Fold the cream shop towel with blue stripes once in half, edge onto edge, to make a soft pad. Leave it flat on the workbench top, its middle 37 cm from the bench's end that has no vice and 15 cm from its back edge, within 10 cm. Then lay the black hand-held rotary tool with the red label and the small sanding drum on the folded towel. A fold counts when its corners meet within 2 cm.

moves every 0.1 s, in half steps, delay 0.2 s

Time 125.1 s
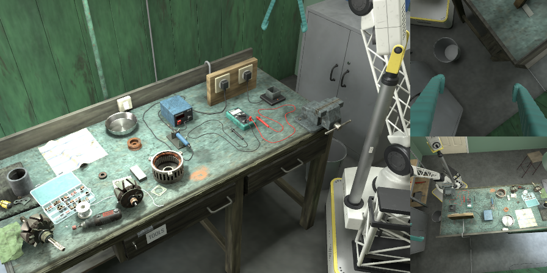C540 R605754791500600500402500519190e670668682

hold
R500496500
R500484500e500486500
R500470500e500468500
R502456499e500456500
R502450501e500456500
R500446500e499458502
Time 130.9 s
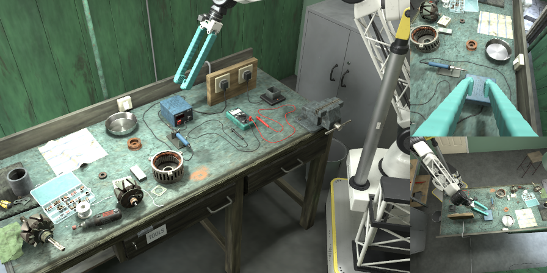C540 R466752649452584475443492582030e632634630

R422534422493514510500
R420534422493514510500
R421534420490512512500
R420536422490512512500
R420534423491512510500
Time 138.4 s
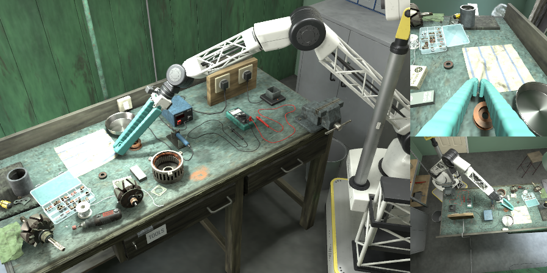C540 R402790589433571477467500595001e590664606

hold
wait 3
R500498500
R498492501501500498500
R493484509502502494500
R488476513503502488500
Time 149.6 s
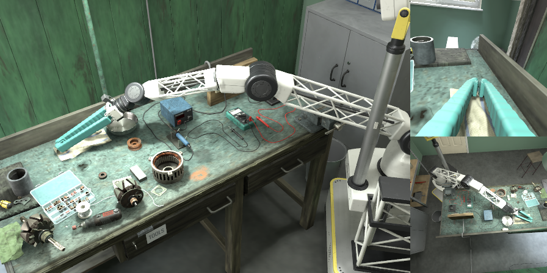C540 R335790597414548480477500597001e556719609

hold
hold
hold
hold
R504512501
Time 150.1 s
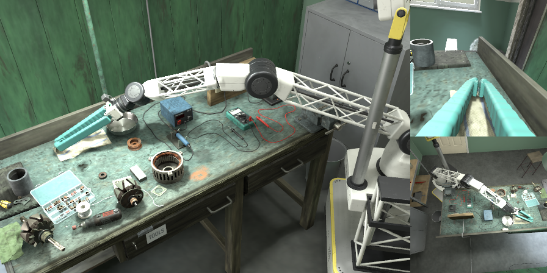C540 R336787597414547480478500597001e557716609

R501516502
R499516502
hold
R496510501
hold
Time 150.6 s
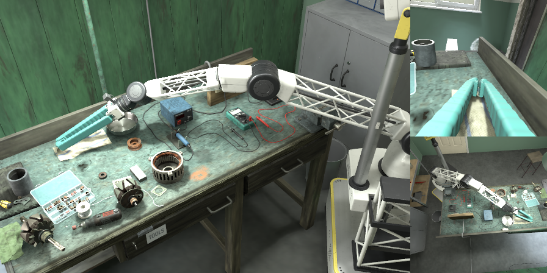C540 R337788597414547480478500597001e555721609

hold
hold
hold
hold
hold
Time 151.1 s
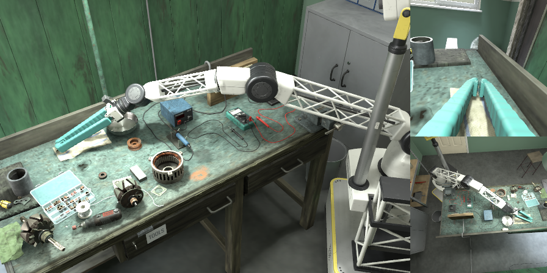C540 R335791597414547480478500597001e555721609

hold
hold
hold
hold
hold
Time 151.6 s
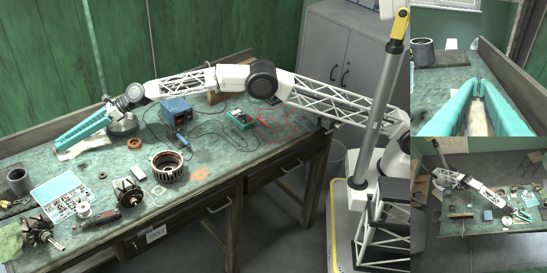C540 R336789597414547480478500597001e557717609

hold
hold
hold
hold
hold
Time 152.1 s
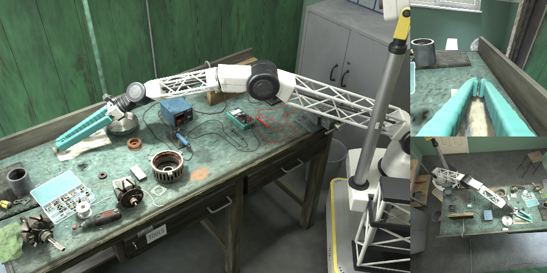C540 R337789597414547480478500597001e555720609

hold
hold
hold
hold
hold
